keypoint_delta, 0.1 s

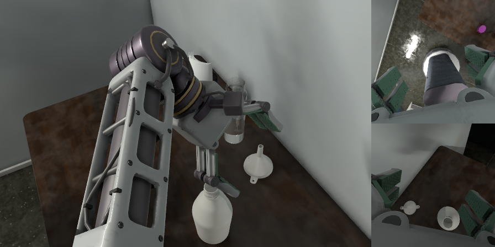R 71 449 342, 63 77 -14, -61 37 -70, 112. L -544 219 573, 0 100 0, 94 0 -33, 112. Camera 711, -5 72 69, 100 8 0

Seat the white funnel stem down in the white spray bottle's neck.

R481516532501480536552472488 L499500500501500500501500499
